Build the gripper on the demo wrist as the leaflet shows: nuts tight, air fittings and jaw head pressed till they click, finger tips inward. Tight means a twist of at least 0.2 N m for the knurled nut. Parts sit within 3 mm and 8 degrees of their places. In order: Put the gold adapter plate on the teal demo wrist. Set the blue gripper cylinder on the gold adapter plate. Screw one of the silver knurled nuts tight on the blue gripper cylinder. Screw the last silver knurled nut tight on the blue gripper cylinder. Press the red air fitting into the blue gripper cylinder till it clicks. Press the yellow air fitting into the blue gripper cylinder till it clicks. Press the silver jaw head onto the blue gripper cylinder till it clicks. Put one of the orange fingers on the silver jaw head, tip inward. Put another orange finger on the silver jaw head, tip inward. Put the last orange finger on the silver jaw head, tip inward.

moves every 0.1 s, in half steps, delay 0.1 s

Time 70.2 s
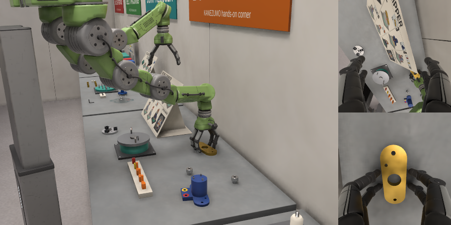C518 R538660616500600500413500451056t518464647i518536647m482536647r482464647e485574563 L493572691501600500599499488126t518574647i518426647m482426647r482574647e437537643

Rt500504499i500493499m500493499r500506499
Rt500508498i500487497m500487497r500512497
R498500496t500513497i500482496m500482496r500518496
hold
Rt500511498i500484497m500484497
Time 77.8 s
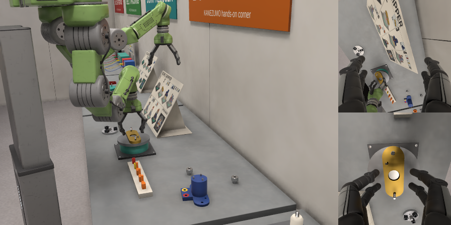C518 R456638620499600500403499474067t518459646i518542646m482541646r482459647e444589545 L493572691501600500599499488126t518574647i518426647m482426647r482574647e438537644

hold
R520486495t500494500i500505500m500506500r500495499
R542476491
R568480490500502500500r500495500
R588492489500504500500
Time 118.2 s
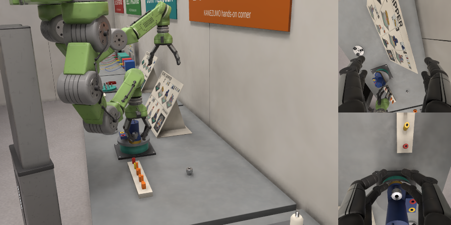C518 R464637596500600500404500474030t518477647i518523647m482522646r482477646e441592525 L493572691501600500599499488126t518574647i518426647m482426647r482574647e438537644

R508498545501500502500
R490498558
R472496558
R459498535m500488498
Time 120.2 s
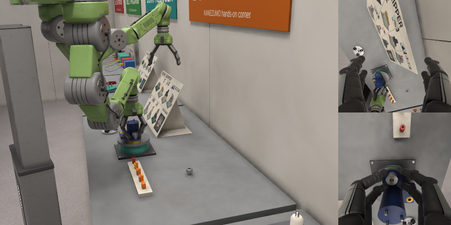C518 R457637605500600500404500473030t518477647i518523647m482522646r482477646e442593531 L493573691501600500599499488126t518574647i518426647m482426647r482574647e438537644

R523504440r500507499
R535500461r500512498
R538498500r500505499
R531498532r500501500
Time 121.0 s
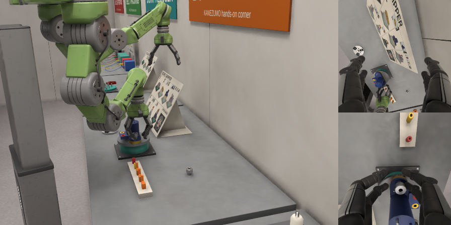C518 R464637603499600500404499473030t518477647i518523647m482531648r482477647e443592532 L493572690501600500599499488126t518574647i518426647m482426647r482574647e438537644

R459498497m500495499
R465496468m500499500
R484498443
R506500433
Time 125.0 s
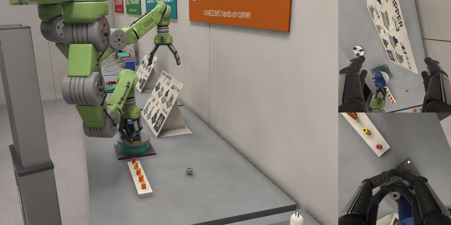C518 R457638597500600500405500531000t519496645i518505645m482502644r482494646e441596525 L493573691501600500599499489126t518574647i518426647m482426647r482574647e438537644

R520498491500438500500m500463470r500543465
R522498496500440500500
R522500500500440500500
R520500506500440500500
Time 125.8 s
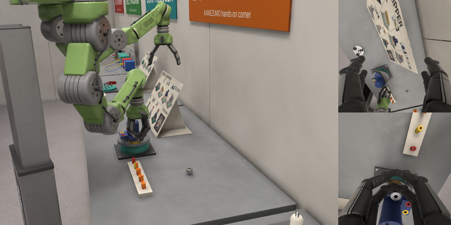C518 R465638598500600500415500448000t519496645i518505645m482503644r482494646e442592526 L493572691501600500599499488126t518574647i518426647m482426647r482574647e438537644

R506496517501452497500
R494496516502476499500
R487498511
R486498507503506501500r500542465
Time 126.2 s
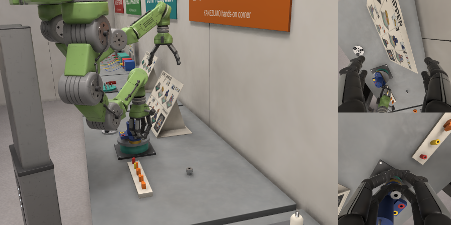C518 R467638601500600500436500423000t519496645i518505645m482503644r482495646e443591529 L493572690500600500599500488126t518574647i518426647m482426647r482574647e438537643

R483496506503520501500
R479496503500540500500
R476498500500554500500
R474496501501560502500
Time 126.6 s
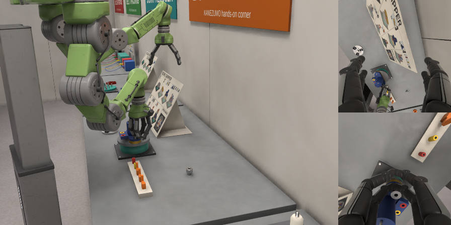C518 R467638600501600500426501432000t519496645i518505645m482503644r482494646e443592529 L494572690500600500599500488126t518574647i518426647m482426647r482574647e438537643

R475496503501562502500
R474498506501562502500
R471496509501562502500
R469496510501560502500
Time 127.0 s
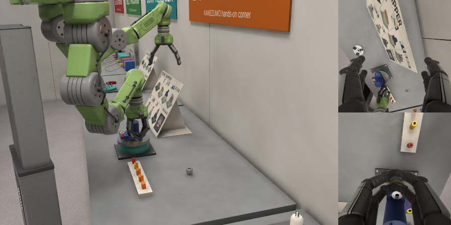C518 R464638598501600500405501469000t519496645i518505645m482502643r482494646e442593527 L494572690500600500599500488126t518574647i518426647m482426647r482574647e438537643

R471494514500560500500
R473494517500560500500m500466472
R476494518503560501500r500545464
R478492519503560501500m500467473
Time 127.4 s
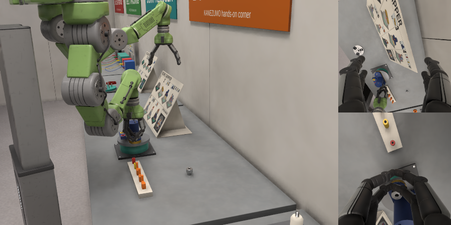C518 R460638597501600499401501511000t519496645i518505645m482499642r482492647e441595526 L493572690500600500599500488126t518574647i518426647m482426647r482574647e438537644

R484492521500548500500
R492494520500526500500
hold
hold
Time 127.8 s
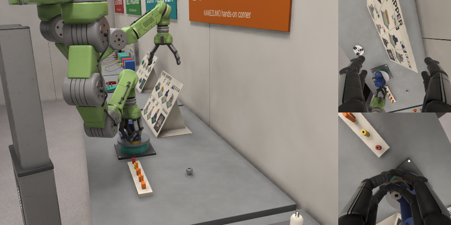C518 R457638598500600499409500542000t519496645i518505645m482499642r482491647e441596527 L493572690500600500599500488126t518574647i518426647m482426647r482574647e438537644

R496494511
R492496506
R489496501
R488496494
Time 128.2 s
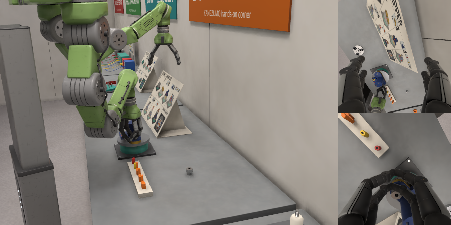C518 R456638597500600500409500542000t519496645i518505645m482499642r482492647e441597526 L493572690500600500599500488126t518574647i518426647m482426647r482574647e438537644

hold
hold
R497500495
hold
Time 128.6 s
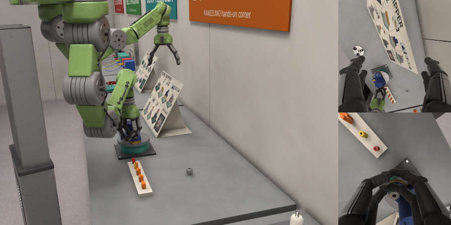C518 R455638597500600500409500542000t519496645i518505645m482500642r482492647e441597525 L493572691501600500599499489126t518574647i518426647m482426647r482574647e438537644

R500498496m500467473 Lt500497500i500503500m500503500r500497500
R498492496t500517488i500472480m500479484r500533477 Lt500492500i500509500m500509500r500491500
R497482495t500495498i500499496m500505499r500505494 Lt500488500i500512500m500512500r500488500
R497468495t500478502i500520501m500525504r500483499 Lt500489500i500511500m500511500r500489500
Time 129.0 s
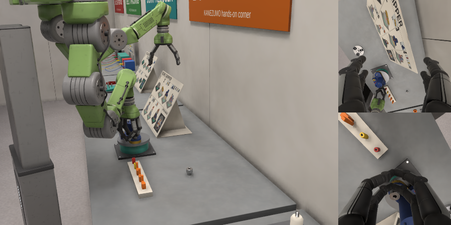C518 R455637597500600500409500542000t519496645i518505645m482500642r482492647e441596525 L493572691501600500599499488125t518570647i518430647m482430647r482570647e438537644

R502456495t500478502i500523502m500526504r500480500 Lt500492500i500511500m500511500r500489500
R523452491r500481502 Lt500494500i500511500m500511500r500489500
R549454487 Lt500495500i500511500m500511500r500489500
R578472483i500504501m500504501 Lt500495500i500511500m500511500r500489500
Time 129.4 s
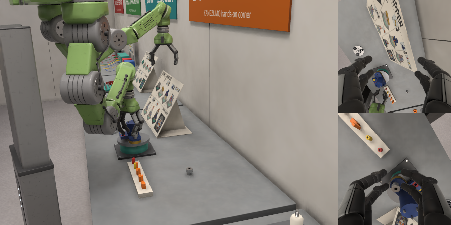C518 R457629596500600500409500542034t518474646i518524646m482524646r482476646e441592525 L493572691501600500599499488098t518558647i518444647m482444647r482556647e438537644

R597492480 L501500493t500493500i500511500m500511500r500489500
R606500480 L503510474500498500500t500492500i500511500m500511500r500489500
R608498484 L506524448t500491500i500512500m500512500r500488500e494520469
R608494484 L511538421500496500500t500491500i500512500m500512500r500488500e491530453
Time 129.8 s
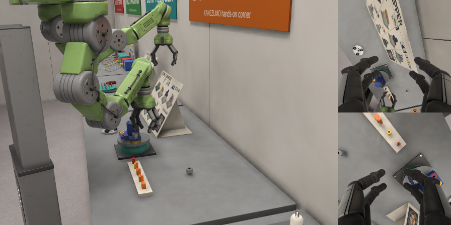C518 R475626593499600500409499542040t518472646i518528647m482528647r482472646e444589528 L493573689501600500599499489077t518550647i518457647m482457647r482543647e437538642

R605494483 L518546403500494500500t500491500i500512500m500512500r500488500e490538447
R606494480 L515552397500494500500t500491500i500505500m500505500r500495500e489540445
R609494477 L513552401500494500500t500489500i500506500m500506500r500494500e488540448
R609492468 L513552401498494501500t500488500e487538451
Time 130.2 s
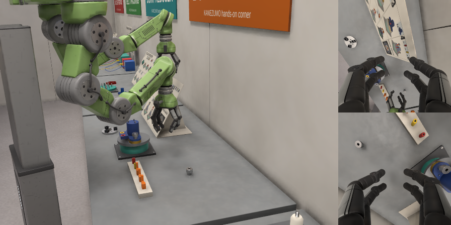C518 R498625590499600500409499542040t518472646i518528647m482528647r482472646e452587534 L497583671501600501600499492053t518539647i518470647m482470647r482530647e435546632

R605490459 L514554398498494501500t500496499i500508498m500508498r500492498
R597490447 L514554398498494501500t500486496i500522493m500522493r500478493
R587494436 L514556398498494501500t500497499i500503499m500503499r500497499
R577496424 L512554399500494500500t500489498i500510497m500510497r500490497
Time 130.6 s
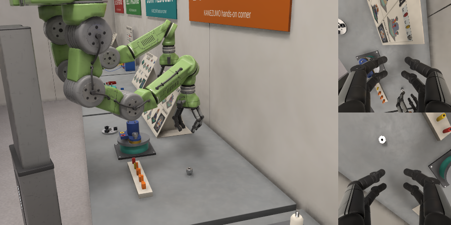C518 R520624583499600500409499542040t518472646i518528647m482528647r482472646e463584537 L500594651501600500600499497032t518528646i518480645m482480645r482520645e432555621

R570496415 L509554398500494500500t500503502i500488503m500488503r500512503
R555496407 L506556397498494501500
R538496402 L507560399498494501500i500490503m500490503r500510503
R521496399 L510558400499494498500
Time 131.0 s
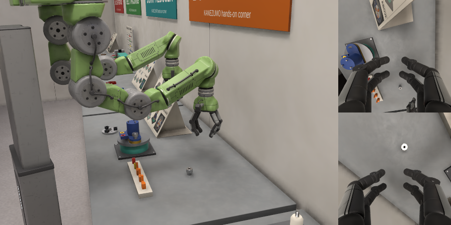C518 R535623566499600501409499542040t518472646i518528647m482528647r482472646e469582533 L504606630500600501600500501030t518524646i518478645m482478645r482522645e431565613

R511494397 L511554402499494498500t500501500
R501494395 L511550402499494498500
R498494393 L512552399497494499500e510524466
R496492393 L512552399497494499500
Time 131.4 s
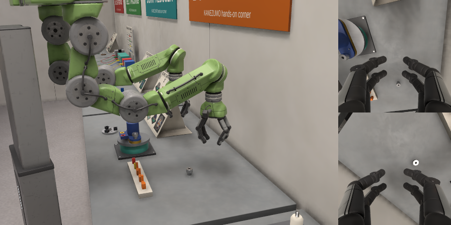C518 R539622544500600501409500542040t518472646i518528647m482528647r482472646e467582525 L507618609500600501600500506036t518526647i518474647m482474647r482526647e432574605

R494490394 L511552402499494498500
R490490396 L512552404499494498500
R488492397 L513552403
R491496398 L516550404499494498500
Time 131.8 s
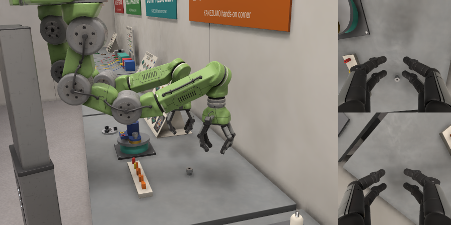C518 R539621522500600501409500542040t518472646i518528647m482528647r482472646e464580519 L510629588500600501599500510036t518526646i518474647m482474647r482526647e434578597

R495502405 L517550405499494498500
R498514430 L513554412499494498500
R498522459e494466492 L512556423e512504479
R499516483 L506554453496496497500
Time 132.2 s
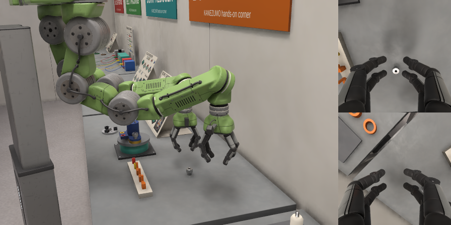C518 R538622503500600501409500542040t518472646i518528647m482528647r482472646e464580514 L514640569499600501599501514036t518526646i518474647m482474647r482526647e440579589

L504542480
L497528499
hold
hold
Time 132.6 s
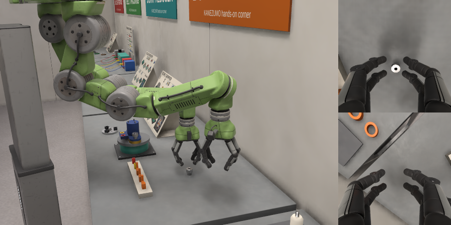C518 R538624501500600500409500542040t518472646i518528647m482528647r482472646e463575514 L515650562500600500599500516036t518526646i518474647m482474647r482526647e442580586

hold
hold
hold
R497498504
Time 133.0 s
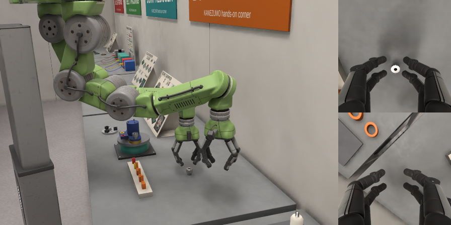C518 R538624501500600500409500542040t518472646i518528647m482528647r482472646e463575514 L515650562500600500599500516036t518526646i518474647m482474647r482526647e442580586

R495498504
R495498504
L496496502
hold
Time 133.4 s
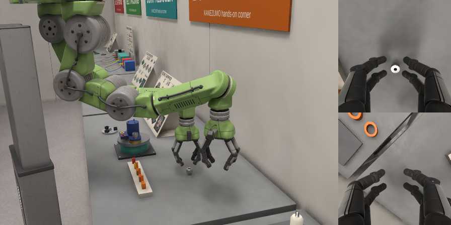C518 R538624501500600500409500542040t518472646i518528647m482528647r482472646e463575514 L515650562500600500599500516036t518526646i518474647m482474647r482526647e442580586

hold
L501516497502498499500e506508495
L504532494
L501536493
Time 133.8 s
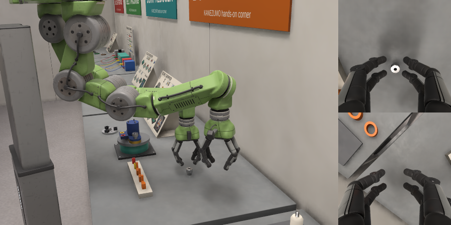C518 R538624501500600500409500542040t518472646i518528647m482528647r482472646e463576514 L516651562501600500599499516036t518526646i518474647m482474647r482526647e442581586

L498528496
L496518500500500500500
hold
hold
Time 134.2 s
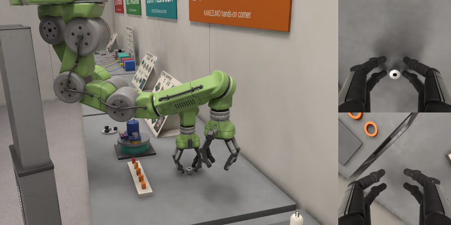C518 R538624501500600500409500542040t518472646i518528647m482528647r482472646e463576514 L516657561500600501599500517036t518526646i518474647m482474647r482526647e444581585

hold
Lt500497500i500503500m500503500r500497500
R496498497 L497498504497500499500t500495500i500505500m500505500r500495500
R491496476 Li500505500m500505500r500495500
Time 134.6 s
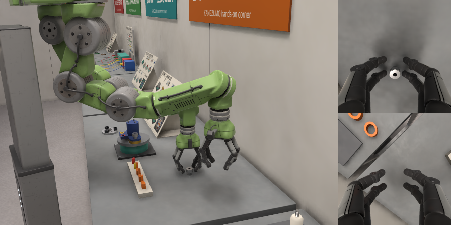C518 R538624501500600500409500542040t518472646i518528647m482528647r482472646e463576514 L516657561500600501599500517033t518524646i518475647m482475647r482525647e444581585

R484492452 L497498504t500495500i500505500m500505500r500495500
R481488427 L498498501t500495500i500505500m500505500r500495500
R478486408 Lt500499499i500503499m500503499r500497499
R478486402 Lt500496498i500508497m500508497r500492497
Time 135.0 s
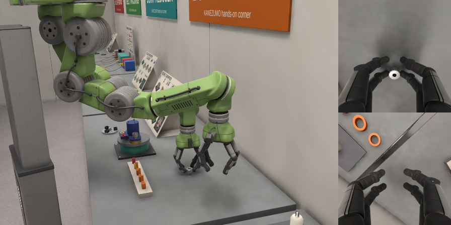C518 R536623490500600500409500542040t518472646i518528647m482528647r482472646e463575511 L516657561500600500599500517021t518518646i518481647m482481647r482520647e443582586

R476490407 Lt500492497i500513495m500514495r500486495
R478504431 Lt500490497i500514495m500517494r500483494
R483518459 Lm500516494r500484494
R490516483 L496492502t500497499
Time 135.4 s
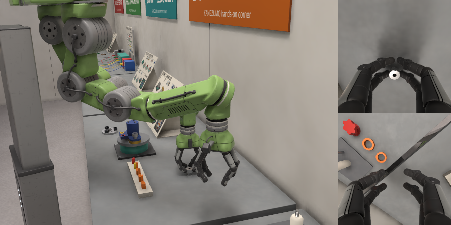C518 R532623473500600501409500542040t518472646i518528647m482528647r482472646e463574506 L516657561500600500599500517000t518510643i518494642m482482646r482518646e443582586

L496482500t500507504i500489505m500501501r500499501
L496468500500496500500i500488505r500498501
L495458504500492500500t500506503m500502501
L490448529500482500500
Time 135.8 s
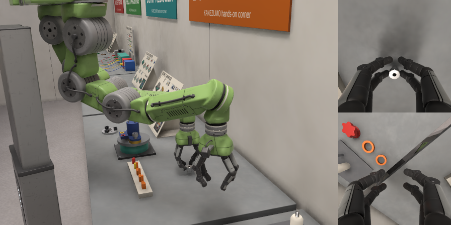C518 R532624471500600500409500542040t518472646i518528647m482528647r482472646e463575505 L516653561501600500598500518013t518515647i518486646m482481647r482519648e443582586

L481446558500474500500m500504499r500496499
L473452579500468500500m500505499
R496498502 L470458590501466502500m500505498r500495498
L470456594501464502500m500506498
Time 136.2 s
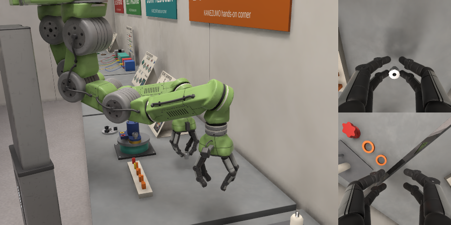C518 R532624471500600500409500542040t518472646i518528647m482528647r482472646e463575506 L512643573501600500593499536017t518516647i518484646m482481648r482519648e437584591

L471452593501464502500r500494498
L470448594501466502500m500506498
L470446594501466502500m500506497
L470446594501464502500m500507497r500493498
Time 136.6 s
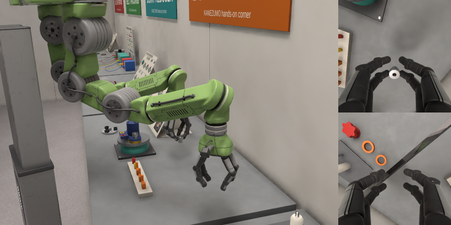C518 R532624471500600500409500542040t518472646i518528647m482528647r482472646e463575505 L506633592501600500581499558017t518516647i518484646m482482648r482519647e430585599

L471448593502464504500
L475450592502464504500r500492497
L477450591501464502500m500507498
L475450587501466502500m500508497
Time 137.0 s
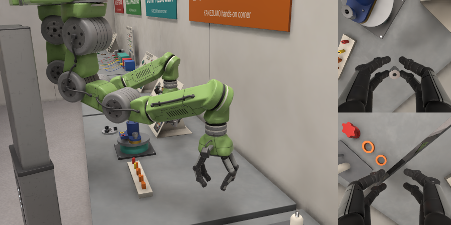C518 R532624471500600500409500542040t518472646i518528647m482528647r482472646e463575505 L500622611501600500564499577017t518516647i518484646m482482647r482518647e426583605

L473456582501468502500r500492497
L476478565501472502500r500491497
L481500549501478502500m500509497
L489508528501488502500
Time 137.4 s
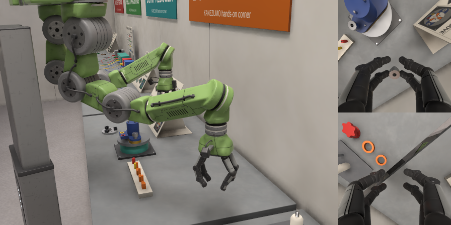C518 R532624471500600500409500542040t518472646i518528647m482528647r482472646e463575505 L495615625501600500546500589017t518516647i518484646m482482647r482518647e424579610

Lr500490497
Lm500510497
hold
Lr500489496
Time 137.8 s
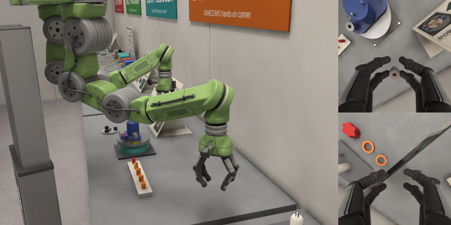C518 R532625471500600500409500542040t518472646i518528647m482528647r482472646e463575505 L495616628500600500543500590017t518516647i518484646m482482647r482518647e424579611

Lm500511497 B498503498
B493510494
Lr500489496 B485519487
B477529481
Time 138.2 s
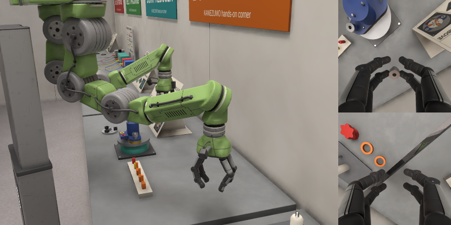C518 R529625470500600500410500543040t518472646i518528647m482528647r482472646e461575506 L494617627499600500544500590017t518516647i518484646m482482647r482518647e422579612

Lm500512496r500488496 B471538475
B467546471
B463551468
Lm500513496 B460554466
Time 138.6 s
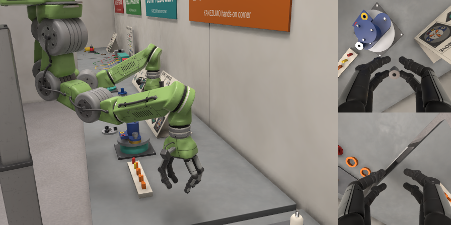C518 R502624470500600500413500550040t518472646i518528647m482528647r482472646e441575509 L479616629500600500550500586017t518516647i518484646m482482647r482518647e409579617

Lr500487496 B460555465
B461554465
Lm500513495 B464550467
Lm500514495 B467545471
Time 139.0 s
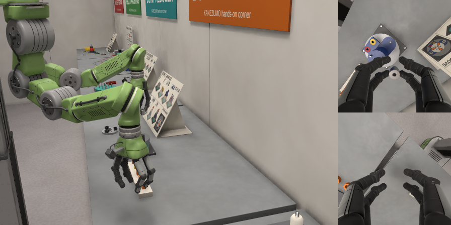C518 R469624472500600500419500558040t518472646i518528647m482528647r482472646e412575517 L462616632500600500559500581017t518516647i518484646m482482647r482518647e391579628

Lr500486495 B471538476
B477530481
Lm500514495 B485521486
B493510493
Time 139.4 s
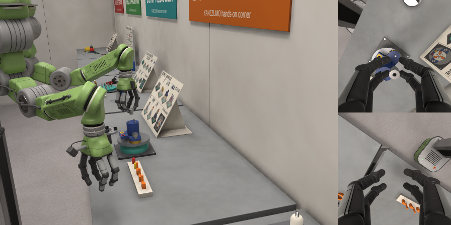C518 R446624475501600500423501564040t518472646i518528647m482528647r482472646e391575524 L449616636500600500564500577017t518516647i518484646m482482647r482518647e378579636

Lm500515495r500485495
Lm500515494
hold
Lr500485494
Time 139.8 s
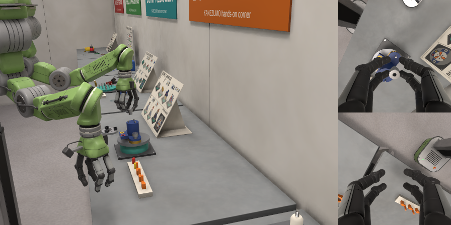C518 R445625475500600500423500564040t518472646i518528647m482528647r482472646e388575525 L450617636500600500565500576017t518516647i518484646m482482647r482518647e376579638

Lm500515494r500484494
hold
Lm500516494
hold
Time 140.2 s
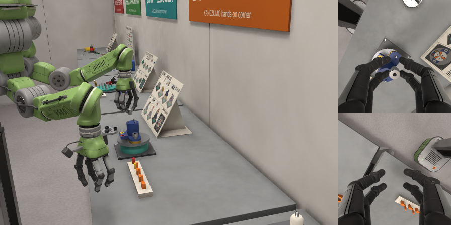C518 R444624475500600500423500564040t518472646i518528647m482528647r482472646e387575526 L449616636500600500565500576017t518516647i518484646m482482647r482518647e376579638

Lr500483493
hold
hold
L493510508r500483493
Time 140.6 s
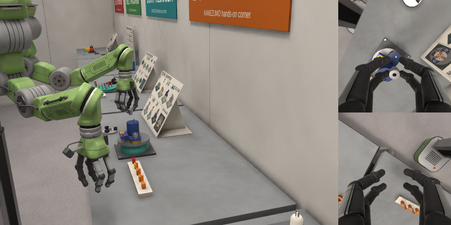C518 R445625475500600500423500564040t518472646i518528647m482528647r482472646e388575525 L449616635500600500565500576017t518516647i518484646m482482647r482518647e376579638

L489526519m500517493e489512505
L489546523r500482493e484518508
L492560520500498500500
L494558512
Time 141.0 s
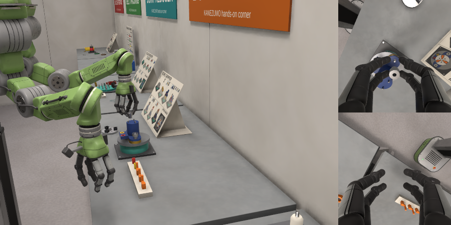C518 R445624475500600500423500564040t518472646i518528647m482528647r482472646e388575525 L448623639500600500565500576017t518516647i518484646m482482647r482518647e374581639

L498542505
L498524501m500518493
hold
L496500502r500481492
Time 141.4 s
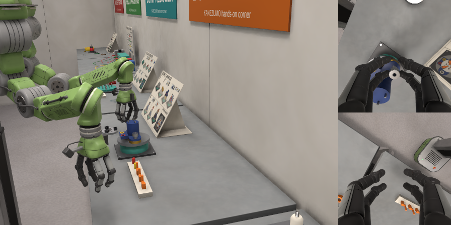C518 R445625475500600500423500564040t518472646i518528647m482528647r482472646e388575525 L448632639499600500564500577017t518516647i518484646m482482647r482518647e373586639

hold
hold
hold
L500500496m500519492
L502502490502500499500
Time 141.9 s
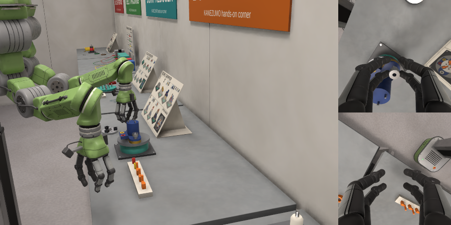C518 R445624475500600500423500564040t518472646i518528647m482528647r482472646e388575525 L448632640500600500564500577017t518516647i518484646m482482647r482518647e373586639

L501502493r500480492
L499500498
hold
hold
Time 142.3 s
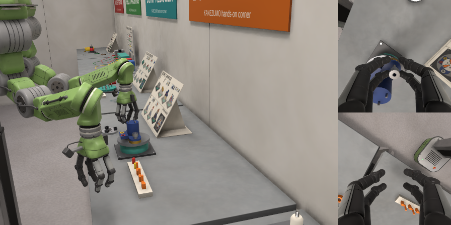C518 R445625475500600500423500564040t518472646i518528647m482528647r482472646e388575525 L448632638500600501564499577017t518516647i518484646m482482647r482518647e373587638

Lm500520492
hold
L498500501499500498500
Lr500479491
L496504500
L497506499m500520491
